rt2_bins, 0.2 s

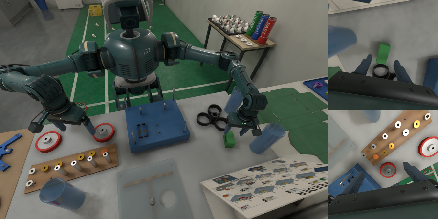R 433 -283 211, 0 0 -100, -41 -91 0, 110. L 558 371 95, 0 0 -100, -37 -93 0, 62. Base. Camera 823 -58 693, -62 19 -76, 28 96 1

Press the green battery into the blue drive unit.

0 128 128 128 128 128 128 0 129 127 119 128 128 126 112 128 128 128
